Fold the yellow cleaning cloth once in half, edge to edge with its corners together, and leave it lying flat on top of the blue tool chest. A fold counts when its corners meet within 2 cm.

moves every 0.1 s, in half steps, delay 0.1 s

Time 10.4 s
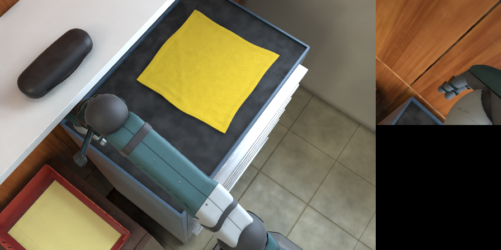C569 R432709328500600500421500561096t515488623i521606624m504606625e518700266

hold
Rm500498500
Ri498500500m500481499
Ri496500500m500456485
Ri495500500m501446462
Rm502460457
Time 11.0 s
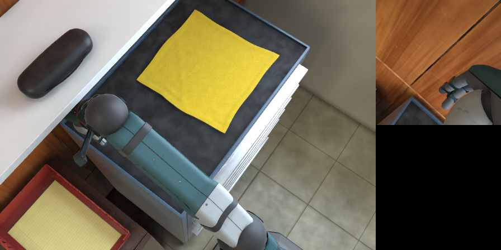C569 R432709328500600500421500561085t515488623i518605624m504571617e518700266

Ri498500500m502483470
hold
Rm500499494
Rt500501500i500499500m500500495
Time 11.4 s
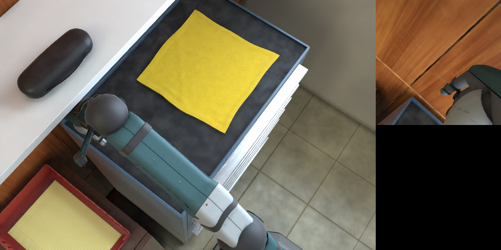C569 R432709328500600500421500561072t515488623i516605624m506543579e518700266

R512502506500504502500t500512501i500489501
R530504515498512504500t500513501i500487501
R554504525498518506500t500514501i500485501
R571508535496524510500t500513500i500486500
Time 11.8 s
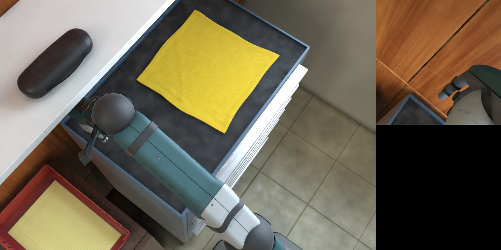C569 R436710330498600499424499566054t515499624i516593625m506544574e521698264

R581512540496530510500t500513500i500487500
R587512544496532512500t500513500i500488500
R589514546496532512500t500511500i500489500
R589514544498532510500t500510500i500495500
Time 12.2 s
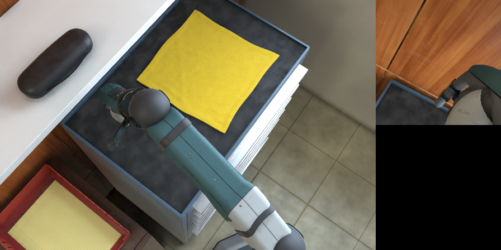C569 R451712338489599498440495580030t515515625i516576625m506544574e534691259

R589514544498530510500t500503500i500496500
R589516544498532510500t500504499i500492499m500500499
R589518544498532512500t500502500i499498500m500500501
R587518544498532512500t500508499i500493499m500500499
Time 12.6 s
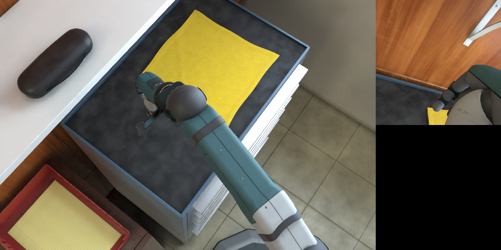C569 R469716347481598499460493592019t515522624i516568625m506543574e543688253

R587518542498530512500t500499500i500501500m500500501
R589520542500530512500t500499500i500502500
R589522542500532512500
R589522542500532512500
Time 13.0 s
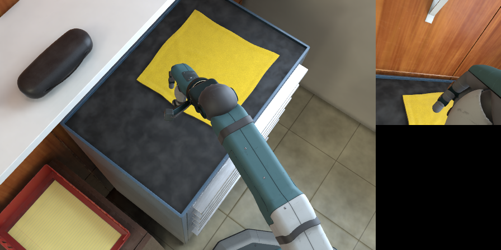C569 R486720355472596504483491598018t515523624i516569625m506543575e549686249

R589522542500532512500
R591524542500532512500
R589526542502530512500
R589526542502530512500
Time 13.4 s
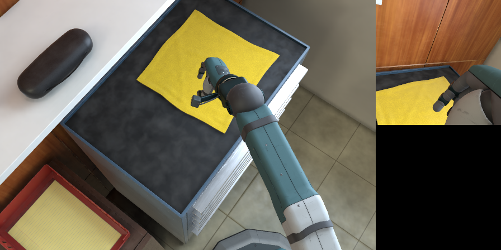C569 R503724364464593511506491599018t515523624i515570625m506543575e553686247

R591526542502532512500
R591528542502532514500
R593532542504532514500
R593532542504530512500
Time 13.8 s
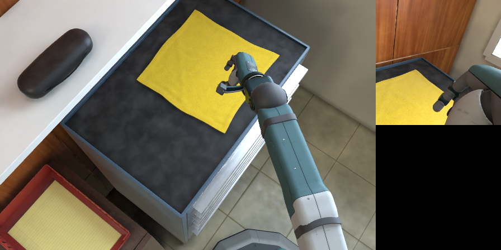C569 R520730373459589521529491595018t515523624i515570625m506543575e554686247

R595534542504530512500
R597536544504530514500
R597538544506532514500
R597538544506530514500
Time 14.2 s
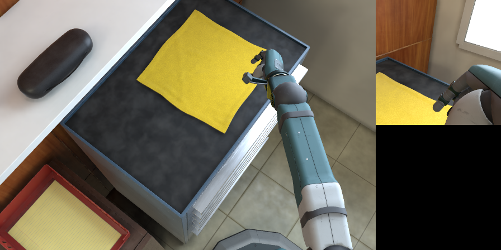C569 R538737382456584532550493586018t515523624i515570625m506543575e556686251

R599540544506530514500
R601542546508530514500
R597542544508528514500
R589540540506526514500
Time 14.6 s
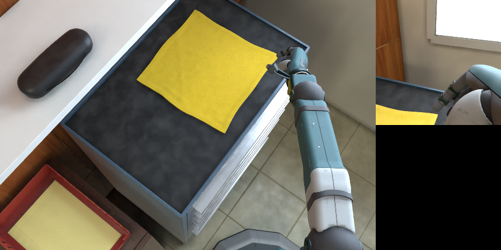C569 R558745392455577546568495574018t515523624i515570625m506543575e558688258

R575534533506520510500
R558526525506516508500
R538516515504510504500
R518506506502504502500
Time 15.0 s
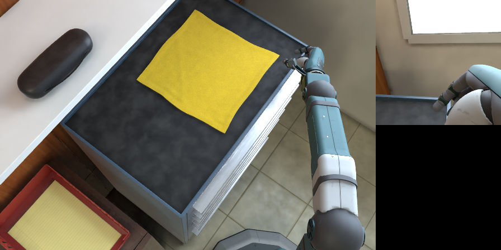C569 R571751399456572555577498564018t515523624i515570625m506543575e561690266

hold
hold
R498502502
R486516512500498500500
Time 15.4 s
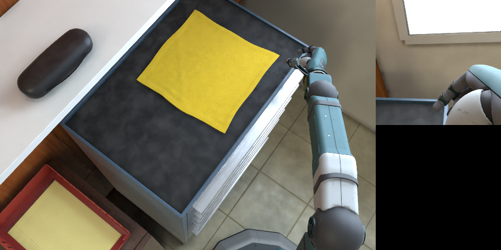C569 R572751399457571555578498563018t515523624i515570625m506543575e562691267

R472532523500494500500
R463546533500492500500
R457552535500492500500
R461544531500492500500
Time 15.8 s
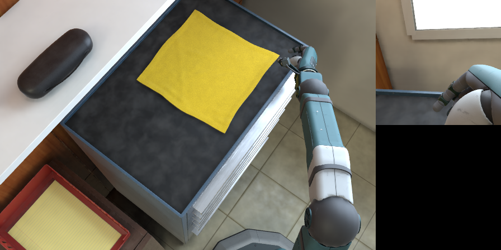C569 R566759404455571553575498566018t515523624i515570625m506543575e561693272

R468532525
R482518512
hold
R500500500500500500500
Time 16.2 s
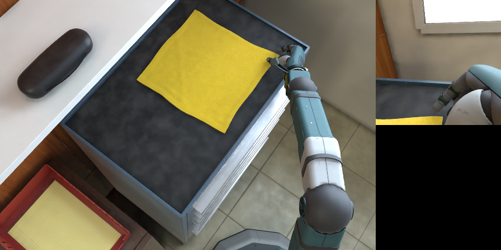C569 R561765408453571552573499568018t515523624i515570625m506543575e560696278

hold
hold
R500502502
R500504504
R502506504
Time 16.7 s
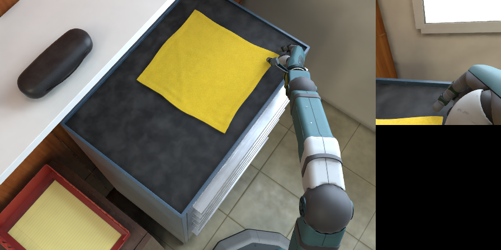C569 R561765409453571552573499568018t515523624i515570625m506543575e560696278

R502506504
R502506504
R502508506
R502508504
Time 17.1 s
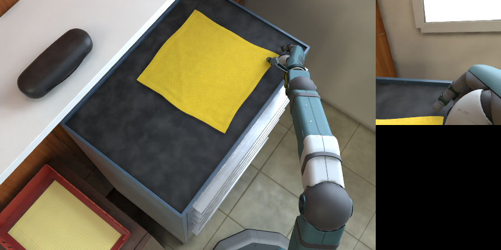C569 R562766410453572552573499568018t515523624i515570625m506543575e560697280

R502506504
R502506504
R504508506
R504510506
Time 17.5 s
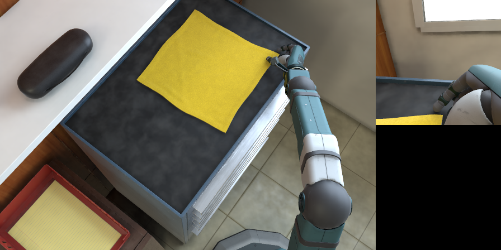C569 R562767410453571552573498568019t517523624i515570625m506543575e561698281

R504510506t498501500
R500500500t496501500
R500500498
Rt495501500
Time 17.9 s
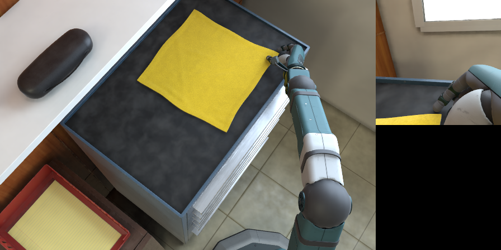C569 R562767411453571552573499568018t517523624i515570625m506543575e561698281

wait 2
Rt496500500
Rt497505500i500497500
R500504498t498505500
R498504496t499505500i500496500
R496504496t499505499i500496500
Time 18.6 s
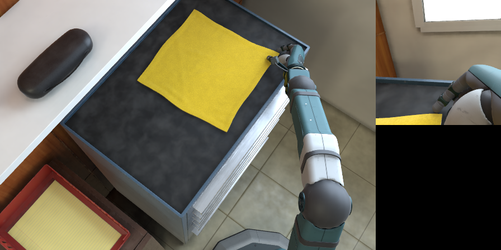C569 R562767411453571552573499568014t517526625i516568625m506543575e561698281

R496506496t498505500
R496506496i500496500
R496504496500498498500t498503500i500496500
R496504496t498504500i500496500
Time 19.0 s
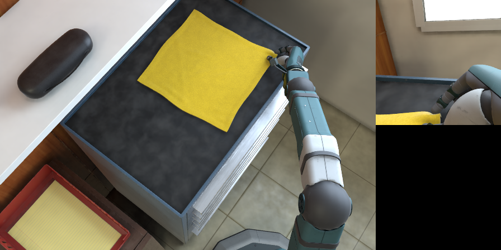C569 R561767410453571552573499568007t518531625i516564625m506543575e560697280

R496506496t497504500i500496500
R494504496t497504500i500496500
R494504496t497504500i500495500
R496506496500500500500t497504500i500495500
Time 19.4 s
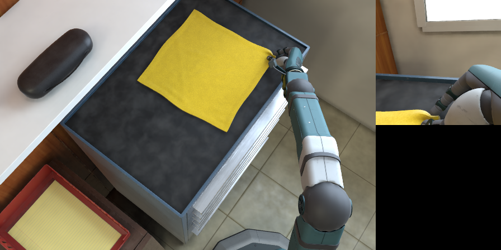C569 R560767409453571552572498569000t518536625i516560626m506543575e560697280

R498506498t498504500i501494500
Rt497505500i501493500
Rt497507500i501492499
Rt497506499i500495499
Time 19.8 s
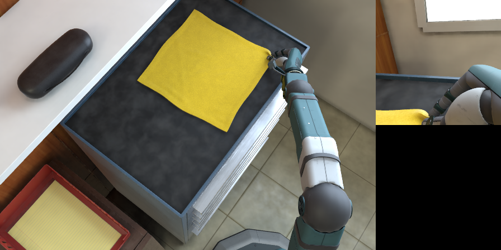C569 R560767408453571552572498569000t518539625i516556627m506543575e560697279

Rt498508497i502490497m500500499
R498498500t499514496i503484495m500500497
R494484492498498500500t499516495i503483494
R486466480t498516495m500500497
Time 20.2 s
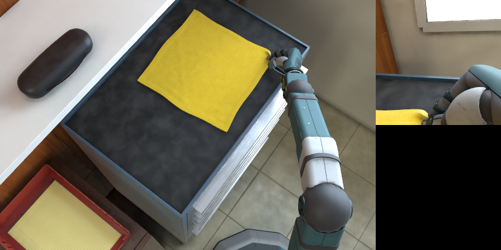C569 R560767408453571552572498569000t518539626i517555627m506544574e560697279

R477444466498496498500m500500497
R471428459496494498500m500500497
R465424451494494498500m500500497
R461426443494492498500m500500497
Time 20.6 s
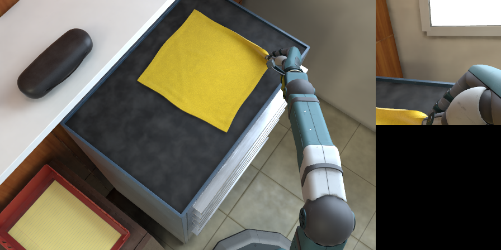C569 R555757402452572549570499571000t518540626i516556627m506544570e559692271

R457430437494492498500m500500497
R453438433494490498500m500500497
R449450429492490498500m500500497
R445460425492488498500
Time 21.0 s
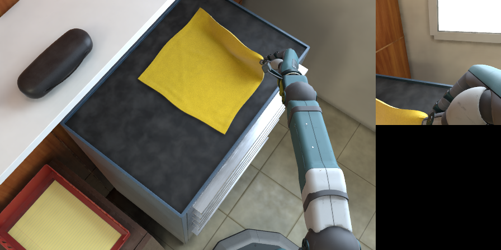C569 R547743389450575544566501575000t518540626i516556627m506544566e557687256

R442474421492486498500m500501498
R440488417492486498500
R438506419492484498500m500501499
R440524419492484498500
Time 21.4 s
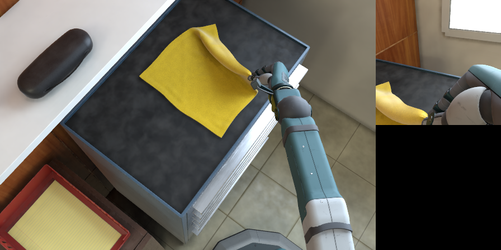C569 R537737372447577535559504580000t518540626i516556627m506545563e556685242

R443540425492484498500
R447550429492484498500
R453558439492486498500
R461560449494488498500
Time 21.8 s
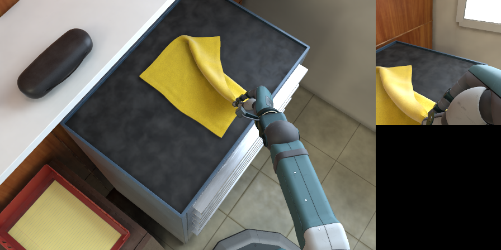C569 R526744356446580526550507586000t518540626i516556627m506545563e558685231

R471552463496490498500
R479538472498492498500
R488520484
R494508494498498500500
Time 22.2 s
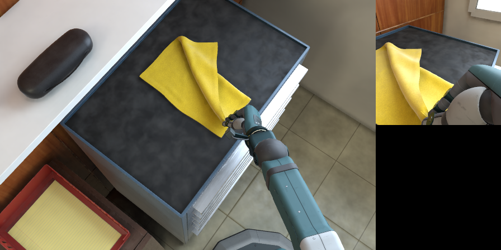C569 R520755347445581520544508589000t518540626i516556627m506545563e559685228

hold
hold
hold
hold
hold
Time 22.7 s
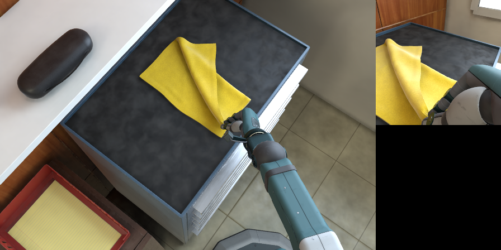C569 R519756347445582519544509589000t518540626i516556627m506545563e559685228

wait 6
R500500500508496498500
R502504500514492496500
R504512498520490494500
R506520498520490492500
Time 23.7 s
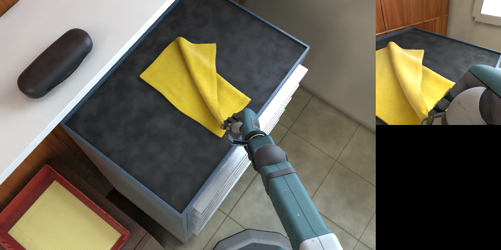C569 R520756347446581522541502591000t518540626i516556627m506545563e559685227

R506528498514494494500
R504532500
R502522500
hold
